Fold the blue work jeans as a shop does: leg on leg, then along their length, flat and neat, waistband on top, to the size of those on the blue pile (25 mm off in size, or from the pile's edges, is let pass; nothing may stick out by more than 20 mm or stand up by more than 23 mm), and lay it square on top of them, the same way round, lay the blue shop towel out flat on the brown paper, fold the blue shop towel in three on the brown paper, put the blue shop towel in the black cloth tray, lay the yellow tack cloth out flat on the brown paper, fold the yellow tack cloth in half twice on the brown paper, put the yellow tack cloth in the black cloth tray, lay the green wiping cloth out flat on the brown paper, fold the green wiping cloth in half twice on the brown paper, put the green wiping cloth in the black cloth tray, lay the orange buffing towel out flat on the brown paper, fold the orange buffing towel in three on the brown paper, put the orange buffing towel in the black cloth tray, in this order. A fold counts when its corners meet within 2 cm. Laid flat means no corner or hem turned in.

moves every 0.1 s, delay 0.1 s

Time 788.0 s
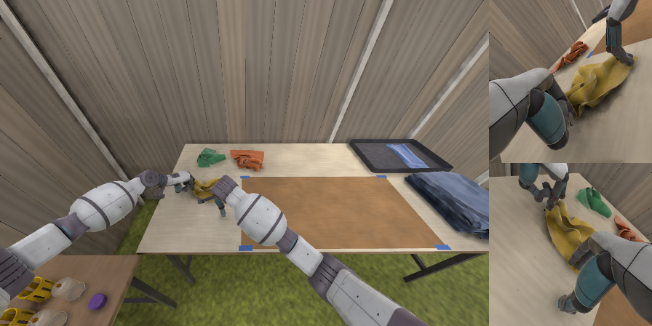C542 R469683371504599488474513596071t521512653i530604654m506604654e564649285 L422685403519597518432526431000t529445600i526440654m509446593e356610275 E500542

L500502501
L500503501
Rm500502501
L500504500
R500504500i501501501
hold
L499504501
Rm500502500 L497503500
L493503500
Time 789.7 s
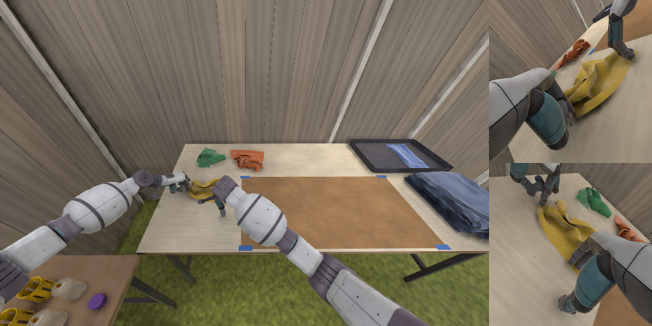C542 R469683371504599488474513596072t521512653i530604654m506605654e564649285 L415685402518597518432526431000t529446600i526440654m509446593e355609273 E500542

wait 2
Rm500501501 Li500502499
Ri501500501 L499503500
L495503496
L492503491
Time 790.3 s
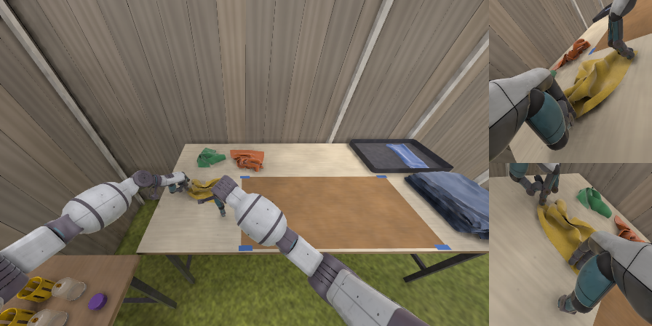C542 R469683371504599488474513596072t521512653i530604655m505604654e564649285 L415685402518597518432526431000t529446600i526440654m509446593e354609273 E500542

Rm500501501 L491503488
L491503488i500501500
L492503487
Rm501501501 L495503486
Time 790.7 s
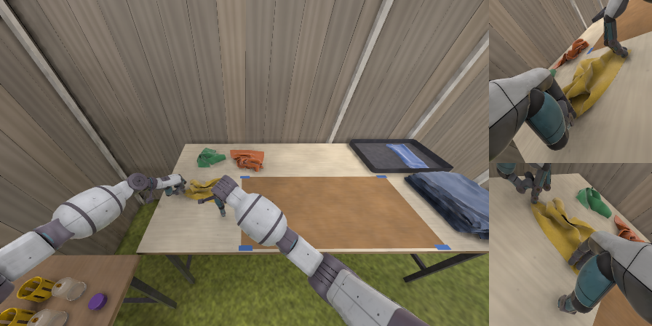C542 R469683372504599488474513596071t521512653i530604655m506604655e565649285 L411685397518597519432526431000t529446600i526440654m509446593e352608269 E500542

Ri500501500 L495503485i500502499
L495503485e492493490
Rm500501500 L495503486
L496503486i500501499
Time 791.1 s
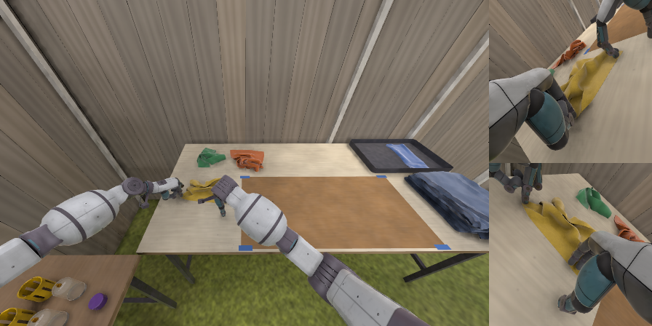C542 R469683372504599488474513596071t521512653i530604655m506604655e564649285 L409685391518597519432526431000t529446600i526441653m509446593e348606264 E500542

Ri499501499 L498504485
L498504485i500500499
L498503485
L498503486i500499500
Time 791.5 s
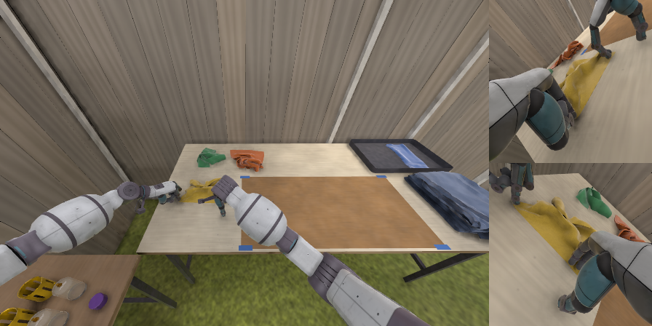C542 R469683372504599488474513596072t521512653i530604654m506604654e564649285 L408685385518597519432526431000t529446600i526440654m509446593e345603259 E500542

L499503492
hold
Li500498500
Ri500500501m500501501
R501504498 L501503498i500497500
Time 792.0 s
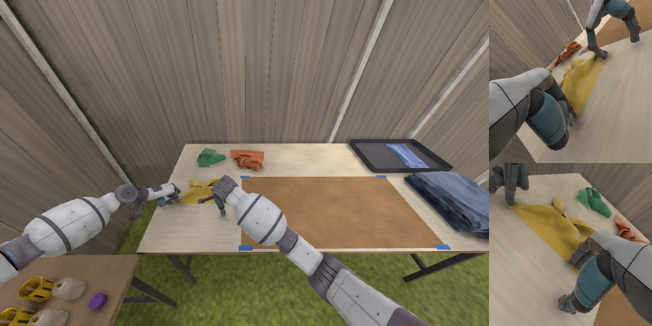C542 R469683372504599488474513596072t521512653i529604654m506604654e564649285 L407685382518597518432526431000t529446600i526440654m509446593e343602256 E500542

R504504491 L504503491
R508505483 L508503483i499497500
R510505479 L510503479i499497500
R510505478i501498500e513505489 L510503479i499496501e492490491
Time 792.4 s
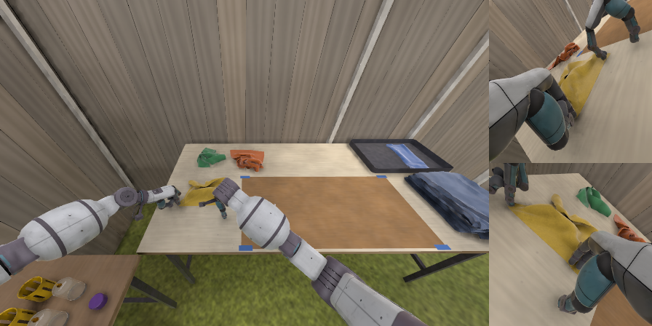C542 R471683367503599488474512596073t521512653i529606655m506605655e567650283 L410685377518597518432526431000t529446600i526439654m509446593e342600254 E500542

R512504481m500499501 L512503481
R514504484i501498500 L514503485
R517504489i500498500 L518503489
R521504492i500499499 L521503492
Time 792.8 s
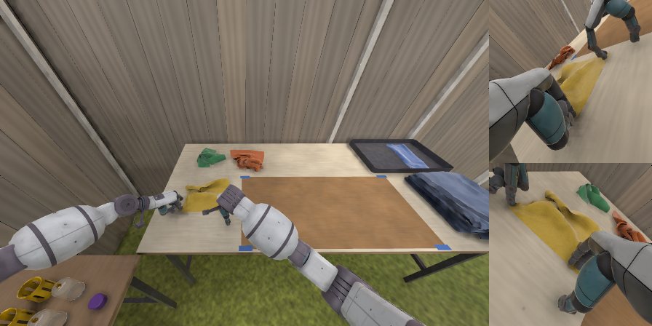C542 R476683359504599488474512596072t521512653i530604655m506605655e573652277 L415685370518597519432526431000t529446600i525438654m509446593e339596251 E500542

R523504493i499500499m499499500 L523503494
R523504494i499501500m499500500 L524503494
R523504494 L524503493
R523504494 L523503494
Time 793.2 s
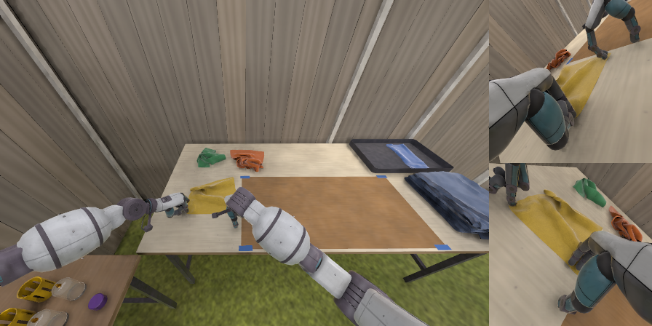C542 R486683357504599488474513596071t521512653i530603654m506603654e581652273 L424685367518597518432526431000t529446600i526439654m509446593e339597252 E500542

R522504494 L523503494
R522504494e520496493 L522503494
R523504496i501501500 L522503495
R524504497m499501501 L523503497
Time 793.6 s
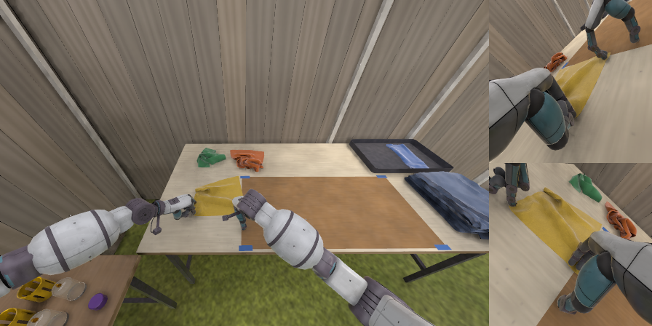C542 R495683354504599488474512596071t521512653i530604655m506604654e590651269 L434685364518597518432526431000t529446600i526439654m509446593e341600252 E500542

R524504498 L524503498i499496501
R524504499m500501500 L524502499
R524504500i499499500 L524502500
R524504499 L524503500i499496500
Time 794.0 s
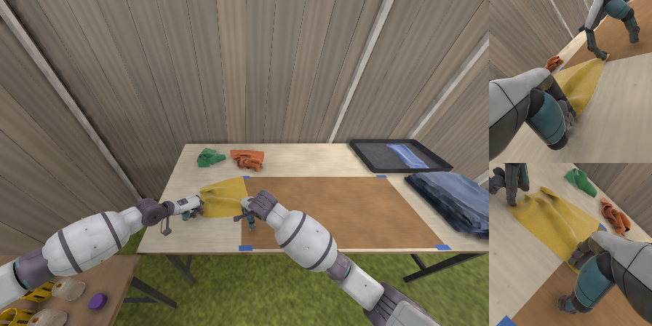C542 R505683353503599488474513596072t521512653i531605655m506604654e598649266 L443685363518597518432526431000t529445600i525438654m509446593e345607253 E500542

R523504499 L524502500
R524504499 L524502499
R525504499 L523502500
R525504499 L523502500
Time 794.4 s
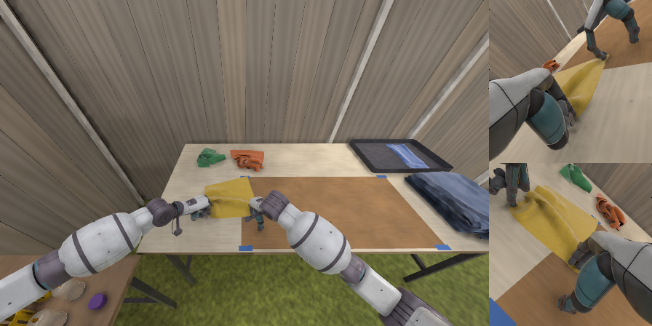C542 R514683353503599488474513596072t521512653i530604655m506605654e606646262 L454685363518597518432526431000t529445600i526439654m509446593e350614254 E500542

R524504499i499499500 L524502500i499495501
R522504499e517491495 L523502499
R514504499 L514502499
L505502500
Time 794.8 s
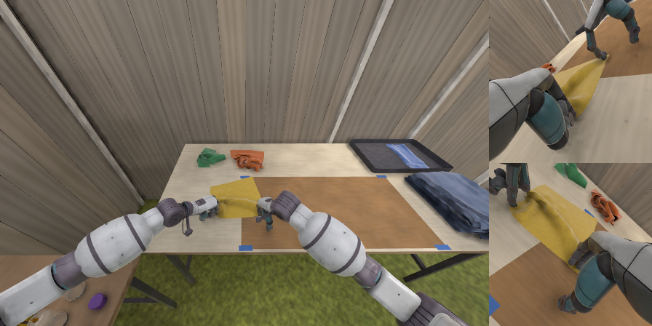C542 R523683353503599488474513596072t521512653i530604654m506605654e613643259 L463685363518597518432526431000t529445600i525438654m509446593e356621255 E500542

Rm500499500
hold
R503504499 L502502501i499495501
R511504499 L509502500
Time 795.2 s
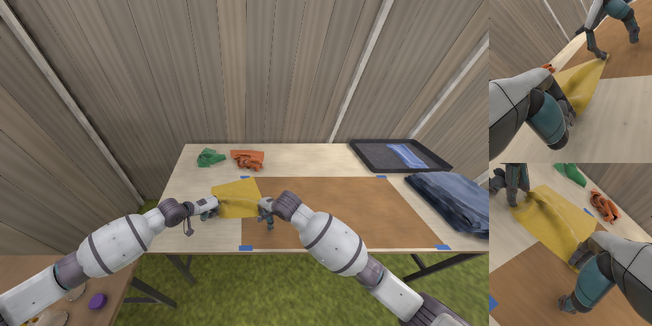C542 R524683353503599488474513596072t521512653i530604654m506604654e615642258 L463685363518597518432526431000t529445600i525438654m509446593e357622255 E500542

R520504499 L517502500
R524504499 L522501499
R524504499 L522501499
R524504499 L522502500i499495501
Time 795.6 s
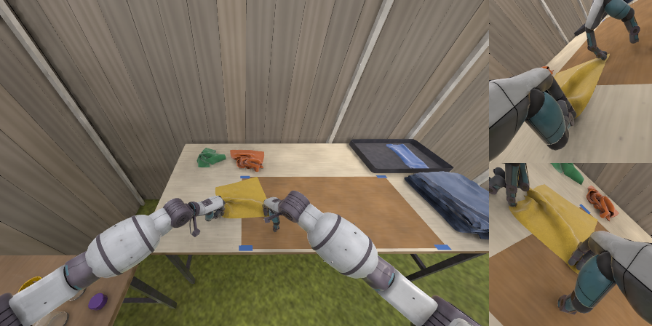C542 R531683352503599488474513596071t521512653i530604654m506604654e619640256 L470685362518597518432526431000t529445600i525438654m509446593e360625256 E500542

R523504499 L521502500
R523504499 L521502500
R524504499 L521502500
R524504499 L521502500
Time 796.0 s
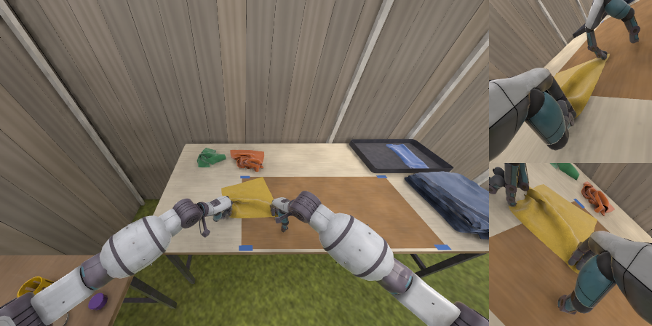C542 R541683352503599488474513596071t521512653i530604654m506604654e626635252 L479685362518597518432526431000t529445600i525438654m509446593e367631257 E500542

R524504499 L522502500
R523504497 L522502498
R524504496i499500501m500501501 L522502496
R523504495 L522502495i499495501
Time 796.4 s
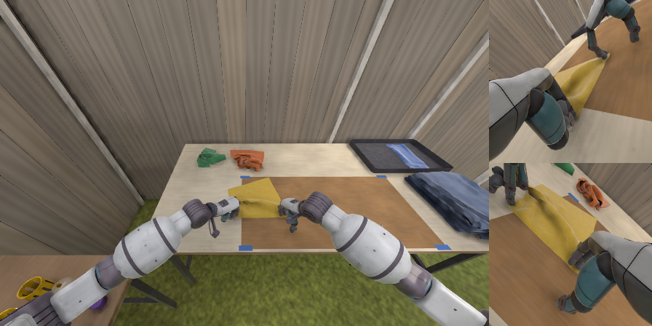C542 R550683351503599488474513596071t521512653i530604654m506604654e633631248 L488685361518597518432526431000t529445600i525438654m509446593e374636258 E500542

R523504494 L521503494
R523505493 L522503494
R523505493i499498500m500499500 L522503494
R524505493m500499499e516484492 L522502493
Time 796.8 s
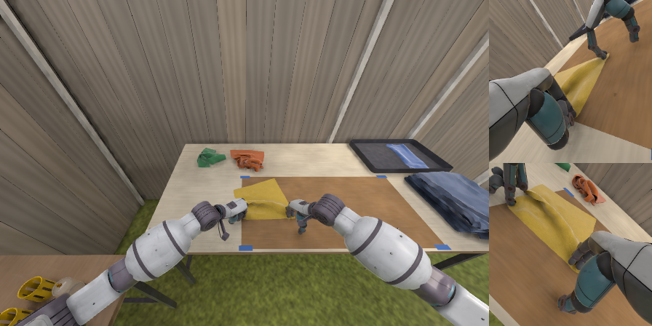C542 R559683349503599488474512596073t521512653i530605655m506605655e639625244 L497685359518597518432526431000t529445600i525438654m509446593e380641258 E500542

R524505493i499497499 L522502493
R523505493 L523502494i499495501
R522504492 L522502494e515508501
R519504488 L518502489
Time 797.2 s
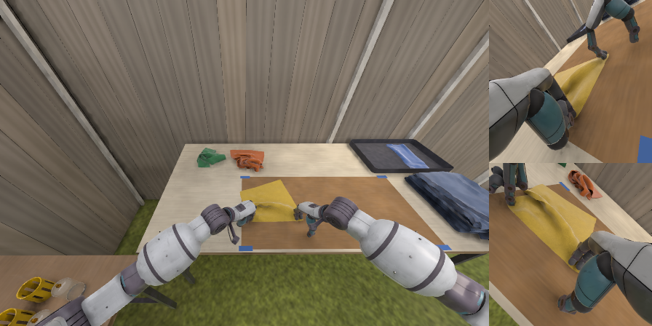C542 R568683346503599488474512596071t521512653i530604654m506604654e646618239 L506685355519597518432526431000t529445600i525438654m509446593e388646258 E500542

R515504483 L513502484
R512504480 L511502481
R511504479 L511503480
R511504479 L511503480
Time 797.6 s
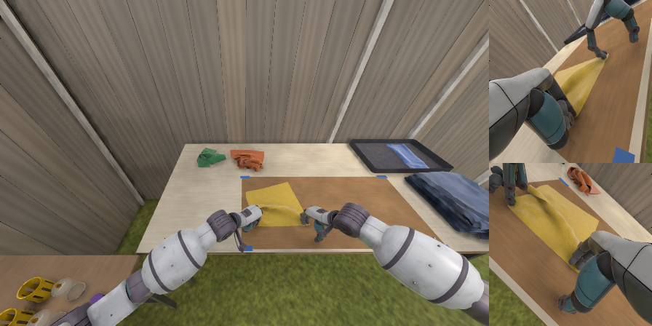C542 R574683339503599488474512596072t521512653i529605654m506604654e652611233 L512685349518597518432526431000t529445600i525437655m509446593e391649255 E500542

R510504479 L510502480
R508504479i500496500 L508502480
R505504478 L505503479
R503504476i501496501 L503503478i499497500
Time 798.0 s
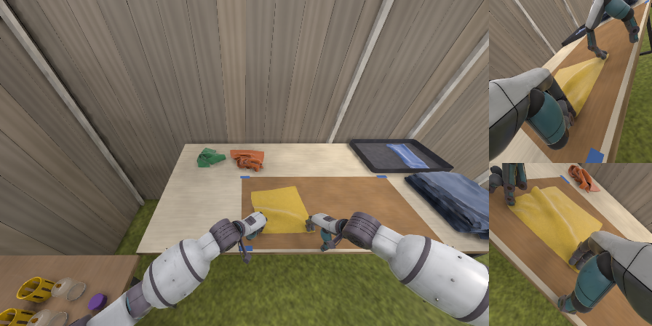C542 R578683330503599488474512596072t521512653i529605654m506604654e656603227 L515685340518597518432526431000t529445600i525437655m509446593e393652249 E500542

R502504476 L502503478
R501504477 L501502478
R501504478 L501502479
R501504485 L501502487i500497500
